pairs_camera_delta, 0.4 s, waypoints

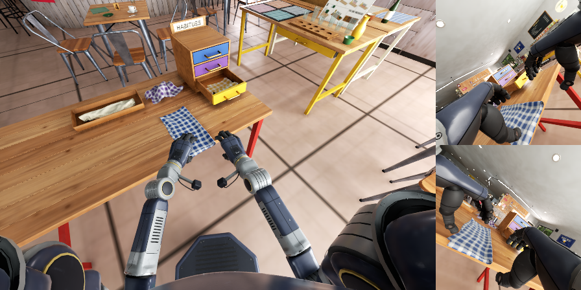R 15 8 692, -28 -2 96, -33 -94 -12, 64, tips 15 7 124, 21 87 126, 4 87 125, -13 87 122, -27 89 109. L -107 15 683, 16 -6 99, -19 98 9, 65, tips 15 -7 124, 21 -86 126, 4 -87 126, -13 -88 122, -28 -89 109. Base. Head -6 54. Camera 662, 0 -58 -81

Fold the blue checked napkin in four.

R: rotation rx=-0.1 ry=+0.0 rz=+0.1 grip=+1 thumb thumb_x=+0 thumb_y=+0 thumb_z=+0 index index_x=-1 index_y=+0 index_z=+0 middle middle_x=+0 middle_y=-1 middle_z=+0 ring ring_x=+0 ring_y=+0 ring_z=+0 little little_x=+0 little_y=+0 little_z=+0 | L: rotation rx=-0.1 ry=+0.1 rz=+0.1 grip=+1 thumb thumb_x=+0 thumb_y=+0 thumb_z=+0 index index_x=+0 index_y=+0 index_z=+0 middle middle_x=+0 middle_y=+0 middle_z=+0 ring ring_x=+0 ring_y=+0 ring_z=+0 little little_x=+0 little_y=+0 little_z=+0 | base forward=+21 left=-114 turn_left=+13.3 | head pan=+0.6 tilt=+0.0
